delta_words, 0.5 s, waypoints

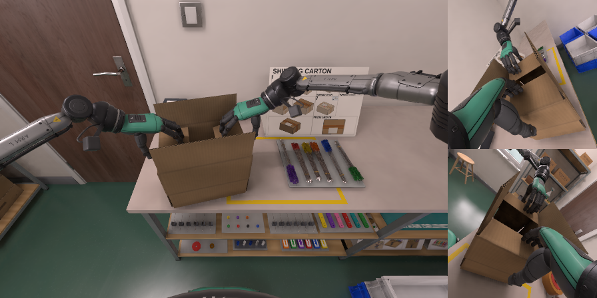R 50 411 448, -19 98 -1, -98 -19 -8, 84, tips 15 -3 125, 21 96 126, 4 97 125, -12 97 122, -27 95 107. L -174 397 377, 21 97 9, -90 23 -37, 84, tips 15 2 125, 21 -96 125, 3 -97 125, -13 -97 122, -28 -97 106. Base. Head 0 45. Camera 1417, 0 73 69, 100 0 0

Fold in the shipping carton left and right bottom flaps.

R right 10 down 16 away 3 tipright 5 close 2t500500500i500500500m501497500r500500500l500501499 L left 12 down 31 near 3 tipnear 3 tipleft 8 close 1t500500500m501502500r500501500l500500500 B500500500
